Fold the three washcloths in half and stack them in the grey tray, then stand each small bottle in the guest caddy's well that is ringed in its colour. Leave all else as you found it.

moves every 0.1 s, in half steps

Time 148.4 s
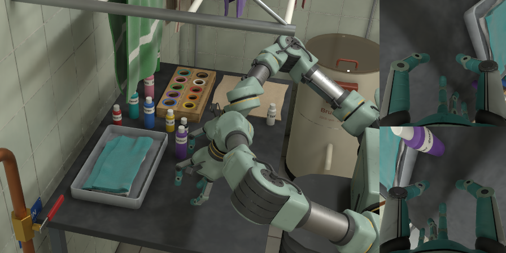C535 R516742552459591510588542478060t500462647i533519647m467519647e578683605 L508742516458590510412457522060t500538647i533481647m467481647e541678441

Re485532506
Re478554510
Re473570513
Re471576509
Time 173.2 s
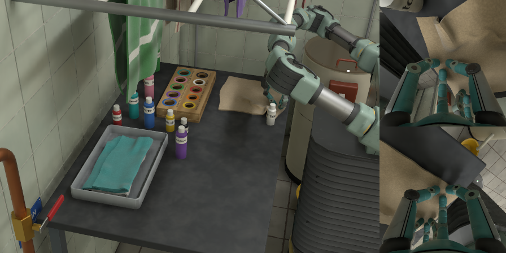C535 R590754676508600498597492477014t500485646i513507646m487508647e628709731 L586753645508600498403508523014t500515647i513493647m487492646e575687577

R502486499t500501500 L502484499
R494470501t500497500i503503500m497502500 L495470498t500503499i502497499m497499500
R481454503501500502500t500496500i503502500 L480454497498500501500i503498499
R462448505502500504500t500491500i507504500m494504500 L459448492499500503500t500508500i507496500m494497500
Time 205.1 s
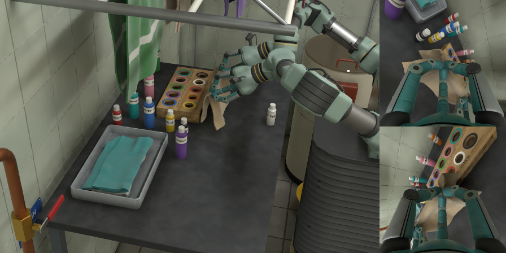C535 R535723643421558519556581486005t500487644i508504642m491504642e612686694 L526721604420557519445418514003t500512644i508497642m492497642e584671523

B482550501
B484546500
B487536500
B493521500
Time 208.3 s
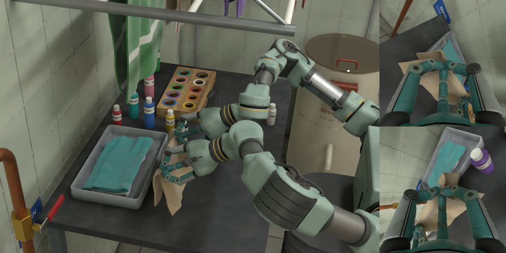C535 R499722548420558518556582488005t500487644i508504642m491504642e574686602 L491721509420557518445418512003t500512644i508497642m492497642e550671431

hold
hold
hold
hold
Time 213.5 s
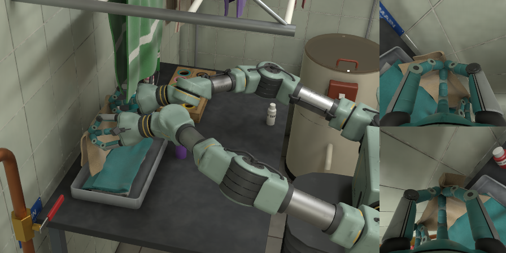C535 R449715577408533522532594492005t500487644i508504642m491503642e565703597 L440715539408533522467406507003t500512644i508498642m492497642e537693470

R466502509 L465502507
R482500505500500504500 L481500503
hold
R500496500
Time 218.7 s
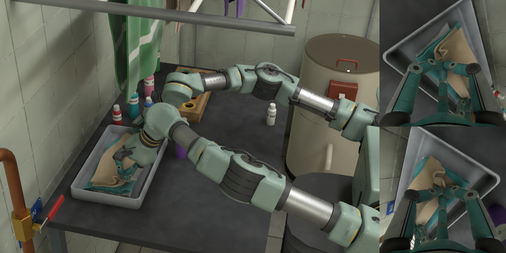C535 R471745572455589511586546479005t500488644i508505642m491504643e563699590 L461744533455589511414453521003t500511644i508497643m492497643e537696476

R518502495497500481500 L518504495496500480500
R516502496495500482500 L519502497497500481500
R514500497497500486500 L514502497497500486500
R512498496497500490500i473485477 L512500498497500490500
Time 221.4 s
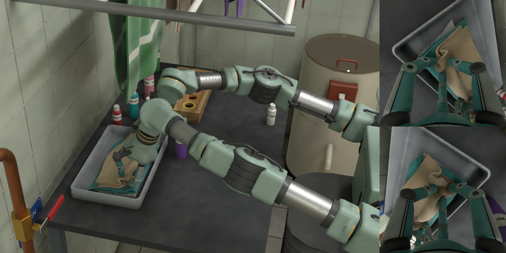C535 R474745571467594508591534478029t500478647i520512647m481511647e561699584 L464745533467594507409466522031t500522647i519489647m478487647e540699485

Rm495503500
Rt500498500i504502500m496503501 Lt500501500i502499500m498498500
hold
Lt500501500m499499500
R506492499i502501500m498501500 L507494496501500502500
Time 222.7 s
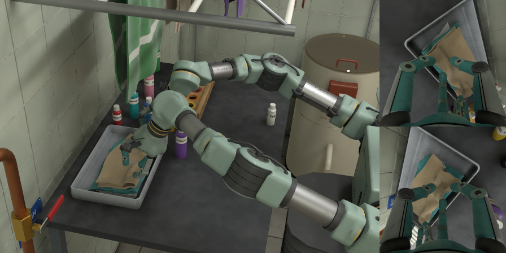C535 R478735570457590510587544479034t500475647i522513647m478512647e567692593 L469735531457590510413456520034t500525647i522488647m478488647e539688470

R528446494502500512500 L527448492504500512500
R528448494503500510500 L530448493503500510500
R530448493502500508500 L530448493502500508500
R530452493502500508500 L530450493502500508500
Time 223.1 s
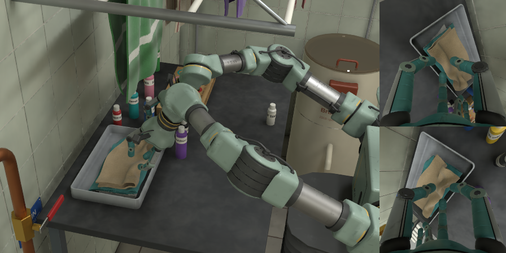C535 R482727569452587512584550480034t500475647i522512647m478512647e571687597 L473727530452587512415450520034t500525647i522488647m478488647e541682465

R527454492 L527454492501500506500
R524462494501500506500 L524464494501500506500
R518470495 L518472495
L512482496
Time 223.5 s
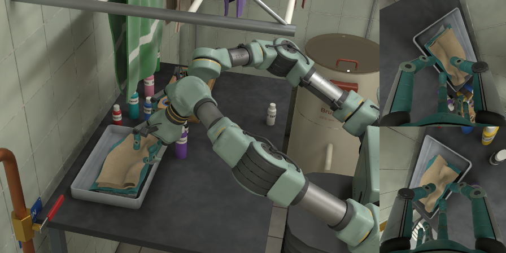C535 R486720568449585512583553480034t500475647i522512647m478512647e574683599 L477721529449585512417447519034t500525647i522488647m478488647e543678462

hold
hold
R504496498
hold
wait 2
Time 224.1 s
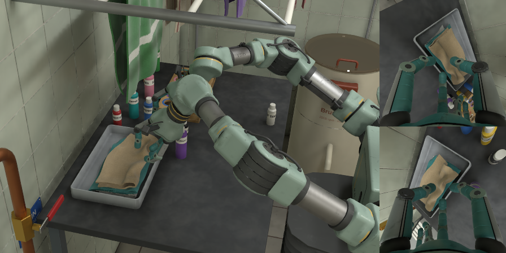C535 R486720568449585512583553480034t500475647i522512647m478512647e575683599 L477720529448585512417447519034t500525647i522488647m478488647e543677461

R504496495501496502500 L505496493499504503500
R506496490504494503500t500499500i501501500m500501500 L508496486496510505500i501499500m499499500
R511496483505488504500 L516492475491518509500
R516496475506484506500t500498500m499501500 L520490466486524512500t500501500e508482457
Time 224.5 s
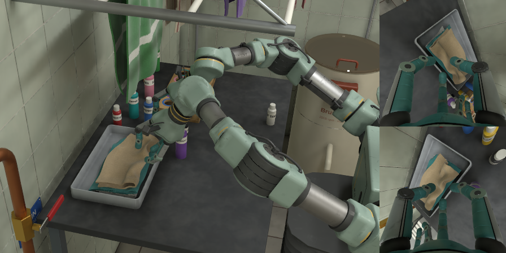C535 R487719567447584512582554483035t500475647i522513647m478513647e575682600 L478719528447584513419446524035t500525647i522487647m478487647e544676459

R518496470506480506500 L524488455484528516500
R520494466507478508500t500498500i501501500m498501500 L528488451480532518500t500502500i501500500m499500500
R521494464507478508500 L529488448480534518500
R521494464508478507500i502501500e507496505 L529486448478536519500i502499500m499499500
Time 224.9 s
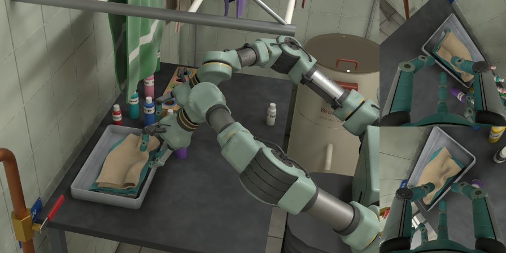C535 R490719562443582508582558494038t500473647i523514647m477514647e576682602 L482718521442580514430442542038t500527647i523487647m477487647e546672448

R521494464508476507500e507496505 L528488446480536518500
R521496464508476507500t500499500m499500500 L528486446478536519500t500501500m499499500
R521496464507476508500 L530486445480536518500
R521496464507476510500t500498500i501501500m498501500 L530486447478536519500t500502500i501499500m498499500
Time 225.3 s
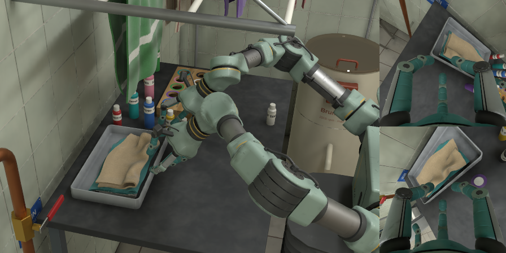C535 R492718556439579504579561507040t500472647i524514647m476514647e578681603 L486716512437576517446442561040t500528647i524486647m476486647e549670437

R521494464507476510500 L529486448478536519500
R521494464509476509500t500498500i502501500 L529486448478536519500i501499500
R521494464508476507500 L529486448478536519500
R521494464507478508500i502501500m499501500 L529486448480536518500t500501500i501499500m499500500
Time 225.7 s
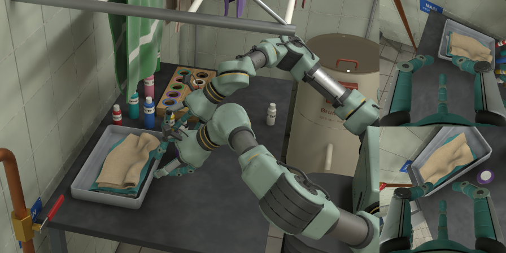C535 R495718550435576500574564520044t500470647i526515647m474515647e579681604 L490714504433571521466445577043t500530647i525485647m474485647e553669425

R521494464507478508500 L529488448480536518500
R522494465507476508500t500498500m498501500 L529486448480536518500t500501500i501500500m499499500
R520496466508476507500 L529488448478536519500
R520496466509476509500i501501500 L529486448478536519500t500502500i502499500m499499500
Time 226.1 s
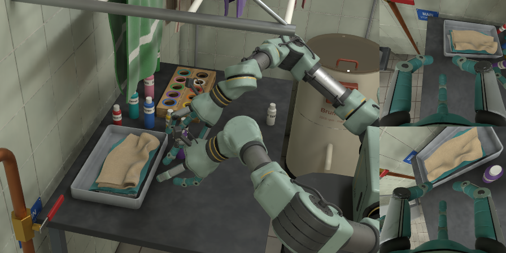C535 R498717544432573494568566532047t500468647i527516647m473516647e579681605 L494712496431567527488452587045t500531647i526485647m474484647e558671414

R519496464507476510500 L529486448478536519500
R521494464507476510500t500499500i502501500m499501500 L528486446478536519500m498499500
R522494465507476508500 L526486447481536519500
R522494465507476508500t500498500m498501500 L526486447480536518500t500501500i501500500
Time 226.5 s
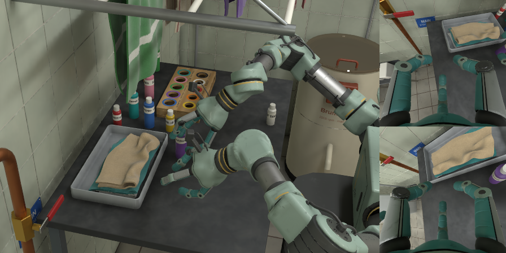C535 R501717538430570488560567543050t500467647i529517647m472517647e579681605 L498710488430563533510463592049t500532647i528484647m472483647e564674402

R520496466508476507500 L527486449478536519500
R520496466508476507500t500498499i501501499 L527486449478536519500t500501500i501499500m499500500e542526439
R520496466508476507500 L530486450479536520500
R522494465507476508500i502501500m499501500 L529486448481536519500t500502500i501499500m499499500
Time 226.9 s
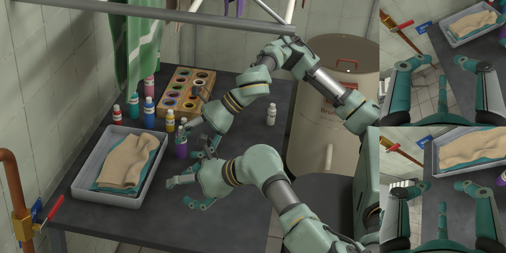C535 R504716533429568482551567554053t500465646i530518646m470517647e579681605 L502708479431560540532475591051t500533647i529483647m471483647e571679392

R521494464507476510500t500499500 L529486448478536519500
R520494466507478510500t500499500m498501499 L527484449478536519500i501499500m499499500
R519496467507478508500i501500500 L526486452480534518500
R519496472507480508500 L524486455482532517500i501500499
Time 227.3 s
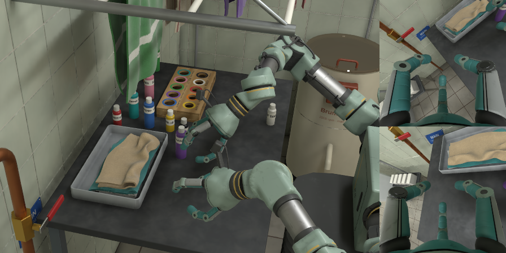C535 R507716527428566476541567562056t500464646i531518647m469518646e579681604 L506706471433558547551490585054t500535647i530482647m470482647e577685383

R516496475506482506500 L519490464484526513500e520540469
R513496482505486504500 L515490474488520511500e509534479
L510494485
hold
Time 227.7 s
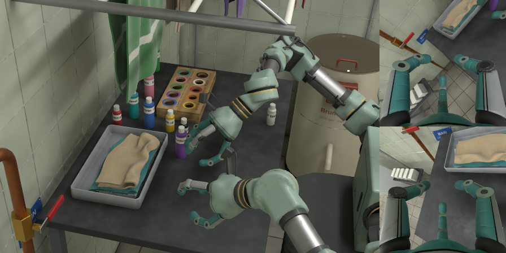C535 R509716523429565472533566567057t500464646i531518647m468518646e578681604 L509705466436557551562499579054t500535647i530483646m470482647e580691378

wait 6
R501496502 L504496503
hold
hold
hold
hold
Re490520503
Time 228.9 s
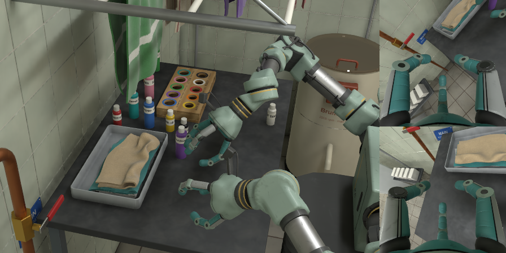C535 R509715523429565472533566568057t500464646i532518647m468518646e578681604 L509705466436557551562500578054t500535647i530483646m470482647e580691378

Re480542504
Re471560505
Re467568502 L501498502
Re465570498
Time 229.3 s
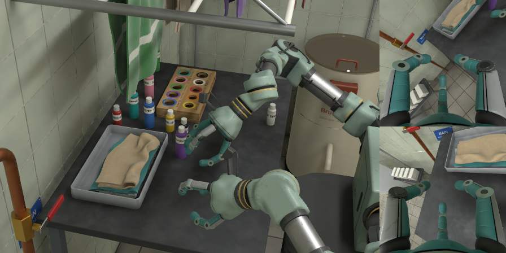C535 R509715523429565472533566568057t500464646i532518647m468518646e575688605 L509705466436557551562500578054t500535647i530483646m470482647e580691378

Re470560496
hold
R502498504
hold
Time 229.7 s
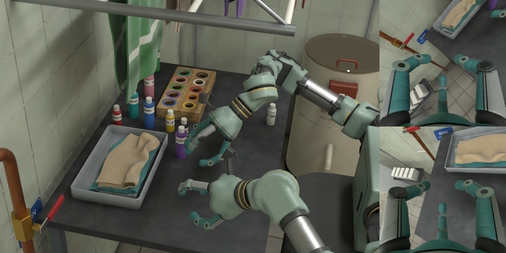C535 R509715523429565472533566568057t500464646i532518647m468518646e571695604 L509705466436557551562500578054t500535647i530483646m470482647e580691378

hold
hold
R503504501e497510499 L503502501e496504502
R503516501e497524499 L503516501e496518502
R503534501e497540499 L504534503e496534502
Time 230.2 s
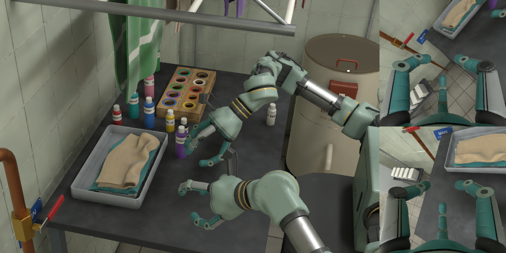C535 R509716523429564472533566568057t500464646i532518647m468518646e571697604 L509706466436557551562500578054t500535647i530483646m470482647e580692378

R503548501e498552501 L504548503e496548502
R503552501e500554500 L501550502e496552502
R503542501e500548500 L501540502e497546504
R503524501 L503524501e497532504
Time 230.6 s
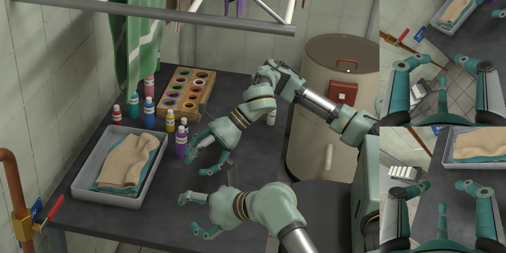C535 R509724523429565472533566568057t500464646i532518647m468518646e571704604 L509714466436557551562500578054t500535647i530483646m470482647e580700378

hold
hold
hold
hold
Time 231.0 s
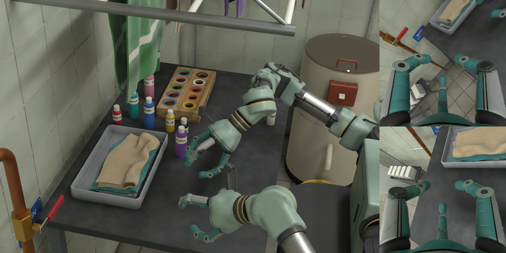C535 R509726523429564472533566568057t500464646i532518647m468518646e571706604 L509715466436557551562500578054t500535647i530483646m470482647e580702378

B501497500
B502487499
B504473499
B506459498
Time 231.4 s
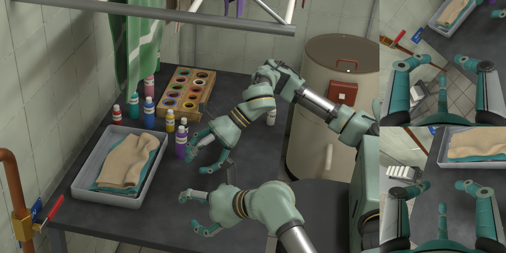C535 R509726530429565472533566568057t500464646i532518647m468518646e572706610 L509716473436557552563500578054t500535647i530483646m470482647e580702384

B507449497
B508442497
B509439497
B509440497
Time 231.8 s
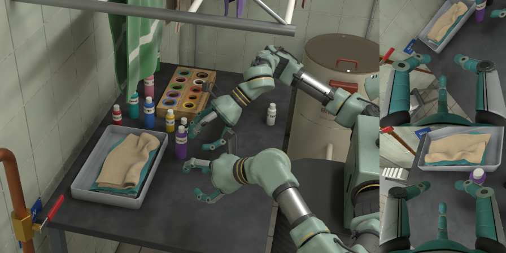C535 R512726557429564472534566567057t500464646i532518647m468518646e575706634 L511715501436557552563500577054t500535647i530483646m470482647e581702408

B508445497
R502498499 B507453497
B506464498
B504477499
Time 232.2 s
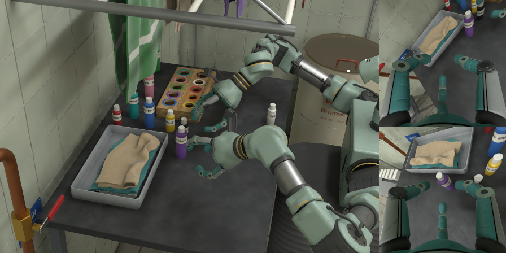C535 R514726578428564473534566567057t500464646i532518647m468518646e577706655 L513715521437557552564500577054t500535647i530483646m470482647e582702429

B502489499
B503489499
B507478500
B511463500
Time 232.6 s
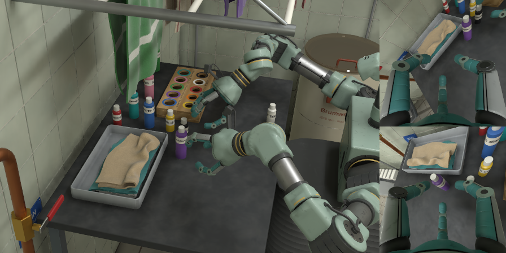C535 R513726583428565474534565568057t500464646i532518647m468518646e577706662 L512716526437557553564499577054t500535647i530483646m470482647e582702436

B515452499
B517447499
B517448500
B514454500
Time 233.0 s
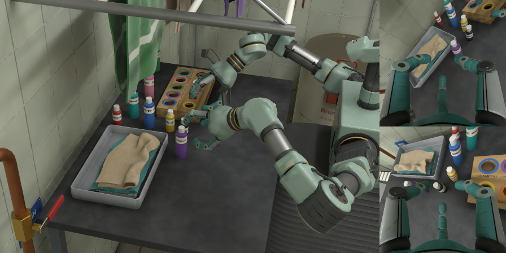C535 R512726609429564473534566567057t500464646i532518647m468518646e576706685 L510715552437557552564500577054t500535647i530483646m470482647e580702459

B511465500
B506480500
hold
hold
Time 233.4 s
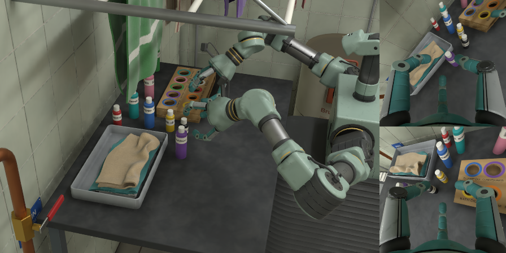C535 R512726616428564473534566567057t500464646i532518647m468518646e576706695 L510715559437557552564500577054t500535647i530483646m470482647e580702469

L502498495
hold
hold
hold
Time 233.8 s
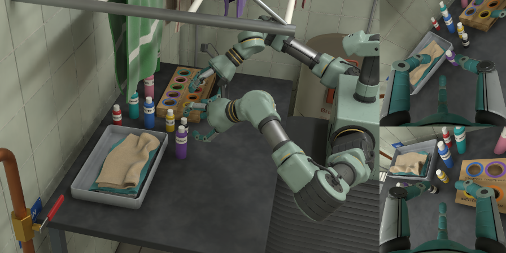C535 R511726616428565473534566567057t500464646i532518647m468518646e576706695 L510715559437557553564500577054t500535647i530483646m470482647e580702469

hold
hold
R499502498
R494506497
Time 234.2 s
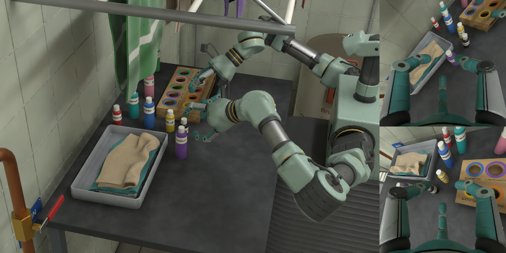C535 R511726615428565473534566567057t500464646i532518647m468518646e576706695 L510715558437557553564500577054t500535647i530483646m470482647e580702469

R485514494
R478520489i499499500
R474526485500498500500i499500500
R470530482
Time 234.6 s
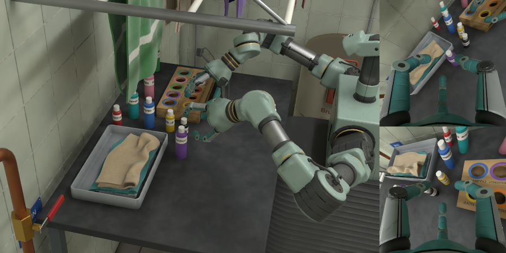C535 R507730613429565473534566567056t500464646i531518647m468518646e574708693 L510715558437557553564500577054t500535647i530483646m470482647e580702469

R468530483498498501500m501500500
R466532484
R466532484
R466532484i500499500m499500500
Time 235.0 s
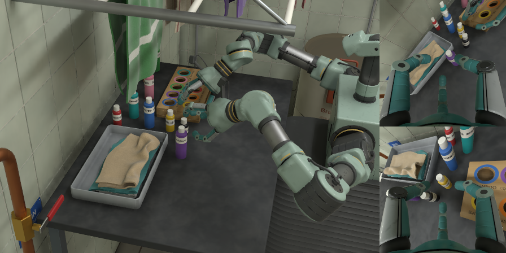C535 R502735610429564472534566567056t500464646i531518647m469518646e571713690 L510715559437557553564500577054t500535647i530483646m470482647e580702469

R465532485500498500500t500503500i495497499m504497500
R465532485t500499500i500499500m499500500
R466530487t500503499i496498499m505497499
R468528488t500499500i502501500m499501500
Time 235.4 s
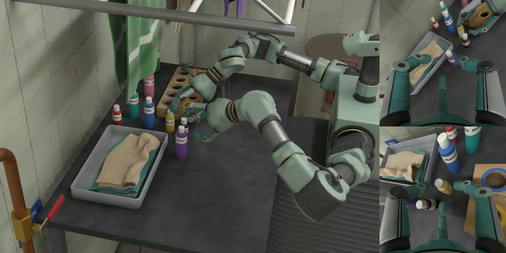C535 R496741608429565472533566567051t500465646i528516646m471517646e568717687 L510715558437557553564500577054t500535647i530483646m470482647e580702469

R475522491
R483516493t500499501m498501501
R491508496
hold
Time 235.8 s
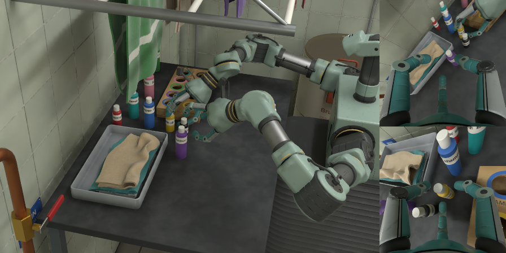C535 R493743607429565472533566567055t500464647i530517646m469518647e566720685 L510715559437557553564500577054t500535647i530483646m470482647e580702469

R500498500
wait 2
R500500500t500502499i499500500m502499499
R501502497t500505499i495497499m507496498
Rt500505500i496498500m504498500
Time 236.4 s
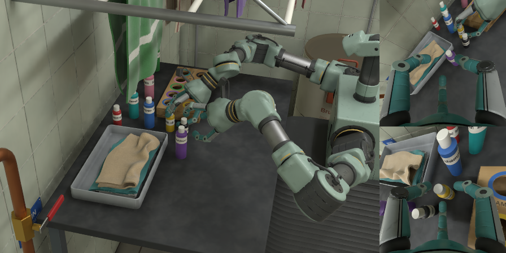C535 R492744606429565472533566567048t500468646i528516646m473516646e566720684 L510715559437557553564500577054t500535647i530483646m470482647e580702469

R501500497m503498501
Rt500499500i500500501m500500501
Rt500504499i495497499m505497499
Rt500502500i498499500m501499500
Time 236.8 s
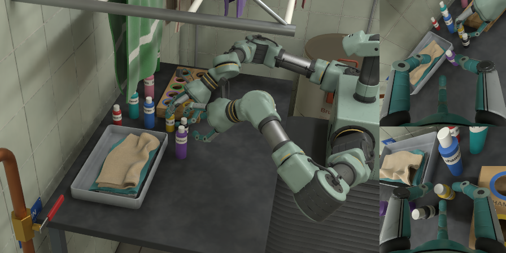C535 R492744606429565472533566567041t500471646i525514646m476514646e566720684 L510715559437557553564500577054t500535647i530483646m470482647e580702469

Rt500502500i497498499m503498499
Rt500500501i501500501m499501501
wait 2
Rt500504500i497498500m504498500
Rt500505500i495498500m505497500
Rt500505500i495498500m505497500
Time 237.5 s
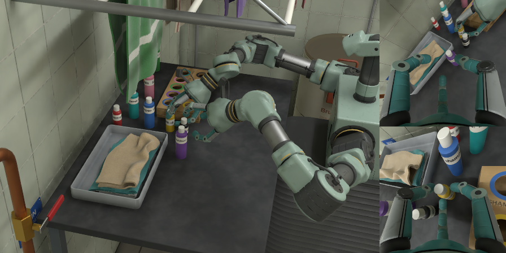C535 R492744606429565472533566567034t500475647i522513647m479512647e566720684 L510715559437557553564500577054t500535647i530483646m470482647e580702469

Rt500505500i495498500m505497500
Rt500505500i495497500m505497500
Rt500505500i499500500m501500500
Rt500502499i497498498m504498498
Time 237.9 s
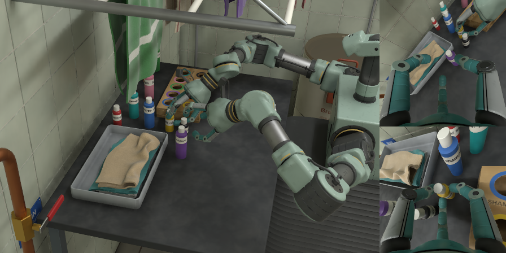C535 R492744606429565472533566567028t500480647i521512648m481511648e566720684 L510715559437557553564500577054t500535647i530483646m470482647e580702469

Rt500504498i492495496m508496496
Rt500507496i488492494m512494494
hold
Rm509497497
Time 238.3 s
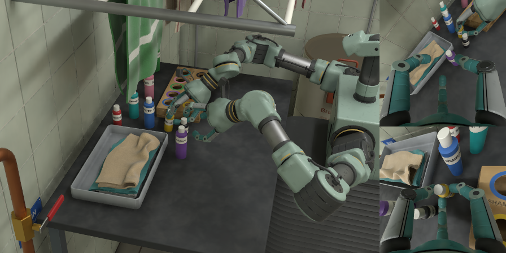C535 R492744606429565472533566567024t500480646i520511647m484508645e566720684 L510715559437557553564500577054t500535647i530483646m470482647e580702469

Ri489494495m508498497
hold
hold
R501492502
R501484502
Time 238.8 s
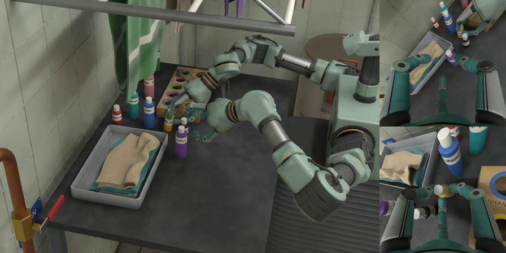C535 R492744606429565472533566567024t500480646i520512647m484508646e566720684 L510715559437557553564500577054t500535647i530483646m470482647e580702469

R501472502500504500500i490493495
R504462503499508498500
R505458504497514495500i490491495m506499498
R507458508497518490500
